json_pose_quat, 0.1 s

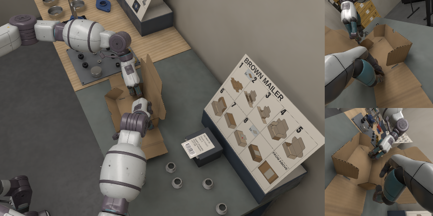R 773 -83 90, 46 2 -89, 25 96 16, 17, tips 24 32 133, 26 84 135, 8 56 98. L 783 128 24, 12 -2 -99, 8 100 -1, 0, tips 22 -46 153, 31 -61 154, 6 -66 154. Base. Camera 488 -785 1201, 26 53 -81, 90 -44 0
{"right": {"position": [0.773, -0.083, 0.090], "rotation": [0.232, 0.142, 0.961, 0.047], "gripper": 0.017, "thumb": [0.024, 0.032, 0.133], "index": [0.026, 0.084, 0.135], "middle": [0.008, 0.056, 0.098]}, "left": {"position": [0.783, 0.128, 0.024], "rotation": [0.062, 0.039, 0.997, -0.005], "gripper": 0.000, "thumb": [0.022, -0.046, 0.153], "index": [0.031, -0.061, 0.154], "middle": [0.006, -0.066, 0.154]}, "base": [0.000, 0.000, 0.000]}

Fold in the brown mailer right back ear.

{"right": {"position": [0.768, -0.094, 0.109], "rotation": [0.199, 0.194, 0.959, 0.051], "gripper": 0.031, "thumb": [0.023, 0.021, 0.137], "index": [0.024, 0.095, 0.139], "middle": [0.008, 0.055, 0.095]}, "left": {"position": [0.784, 0.129, 0.002], "rotation": [0.060, 0.041, 0.997, -0.003], "thumb": [0.025, -0.077, 0.140], "index": [0.028, -0.043, 0.144], "middle": [0.006, -0.057, 0.149]}}
